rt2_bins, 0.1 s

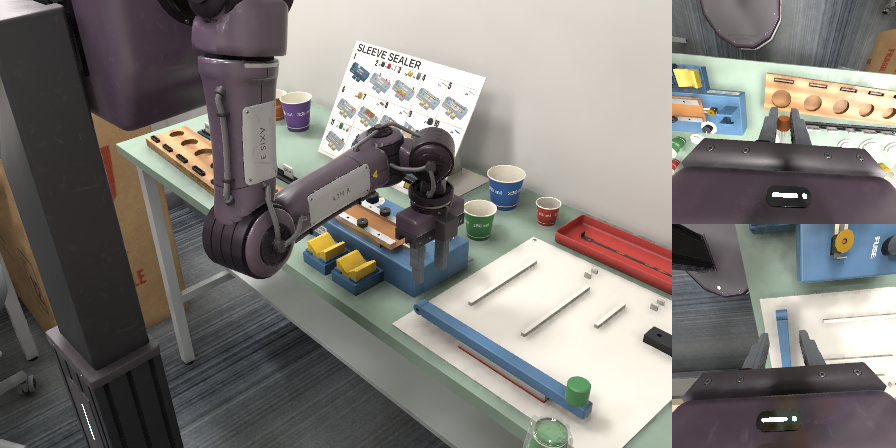R 349 -265 115, 0 0 -100, 100 -5 0, 43. L 358 294 248, 0 0 -100, 5 100 0, 17. Base. Camera -369 -870 779, 56 65 -52, 73 -68 -6

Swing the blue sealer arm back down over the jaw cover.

0 127 115 126 127 127 128 149 128 128 128 128 128 128 255 128 128 128
